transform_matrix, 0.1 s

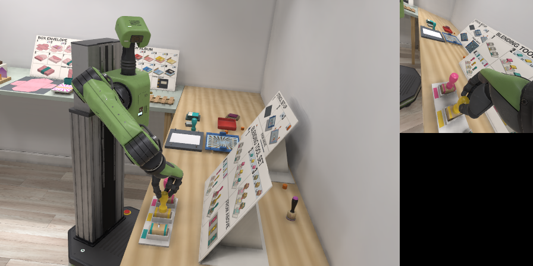R 487 -423 102, -9 7 -99, 40 92 3, 17, tips 16 30 124, 24 61 125, 6 63 125, -10 43 56. Base. Camera 901 -1198 675, -35 85 -39, 90 42 10
matrix: -0.913 0.398 -0.090 0.487 0.393 0.917 0.068 -0.423 0.109 0.027 -0.994 0.102; gripper: 0.017; thumb: 0.016 0.030 0.124; index: 0.024 0.061 0.125; middle: 0.006 0.063 0.125; ring: -0.010 0.043 0.056
base: 0.000 0.000 0.000

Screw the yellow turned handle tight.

matrix: -0.906 0.412 -0.102 0.486 0.406 0.911 0.073 -0.423 0.122 0.024 -0.992 0.097; gripper: 0.002; thumb: 0.019 0.059 0.113; index: 0.021 0.047 0.120; middle: 0.005 0.047 0.118; ring: -0.010 0.042 0.056
